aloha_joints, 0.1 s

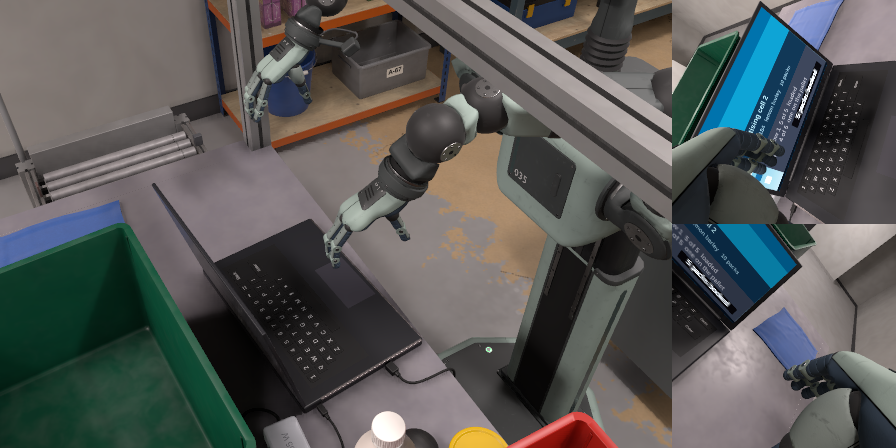R joints 169 34 34 99 56 -29 -33, 496 -264 1256, 0 0 -100, 100 0 0, 81, tips 13 -10 103, 18 89 104, 3 90 105, -11 90 102. L joints 159 7 33 82 30 -48 -23, 530 82 1251, -13 5 -99, -93 33 14, 81, tips 13 10 103, 18 -89 104, 3 -90 105, -11 -90 102. Torso joints 759. Camera 887 635 1932, -34 -63 -70, -87 49 0
[2.772, 0.119, 0.579, 1.440, 0.526, -0.842, -0.405, 1.00, 0.013, 0.010, 0.103, 0.018, -0.089, 0.104, 0.003, -0.090, 0.105, -0.011, -0.090, 0.102, 2.954, 0.592, 0.599, 1.727, 0.985, -0.510, -0.580, 1.00, 0.013, -0.010, 0.103, 0.018, 0.089, 0.104, 0.003, 0.090, 0.105, -0.011, 0.090, 0.102, 0.759]

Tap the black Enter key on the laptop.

done
